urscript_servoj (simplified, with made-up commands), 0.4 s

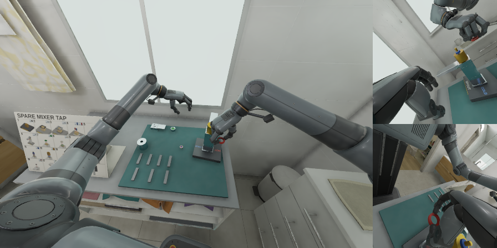R joints 68 51 -54 103 117 -81 -59, 488 -28 206, 0 1 -100, -54 84 1, 15, tips 18 22 108, 25 63 109, 6 45 64, -14 43 56. L joints 41 45 -16 86 95 -71 -44, 660 177 204, 14 -32 -94, -35 87 -35, 47, tips 17 -15 124, 26 -78 125, 6 -78 125, -13 -41 66. Torso joints 646. Base. Head 15 43. Camera 131 21 606, 71 19 -68, 26 -97 0
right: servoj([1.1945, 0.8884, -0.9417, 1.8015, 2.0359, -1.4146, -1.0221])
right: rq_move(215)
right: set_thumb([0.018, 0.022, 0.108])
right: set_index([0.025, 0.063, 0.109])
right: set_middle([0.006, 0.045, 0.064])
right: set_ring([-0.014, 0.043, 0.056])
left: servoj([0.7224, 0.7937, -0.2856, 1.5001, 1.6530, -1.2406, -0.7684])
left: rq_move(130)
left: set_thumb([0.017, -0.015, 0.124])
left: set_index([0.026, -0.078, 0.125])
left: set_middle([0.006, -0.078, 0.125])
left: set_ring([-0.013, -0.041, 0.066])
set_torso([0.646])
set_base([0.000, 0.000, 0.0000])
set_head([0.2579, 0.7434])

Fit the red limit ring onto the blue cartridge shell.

right: servoj([1.4353, 0.5095, -0.9371, 1.1674, 2.0505, -1.7855, -1.4246])
right: rq_move(255)
right: set_thumb([0.018, 0.025, 0.107])
right: set_index([0.025, 0.056, 0.106])
right: set_ring([-0.013, 0.043, 0.056])
left: set_index([0.027, -0.078, 0.125])
set_base([0.000, 0.000, -0.0002])
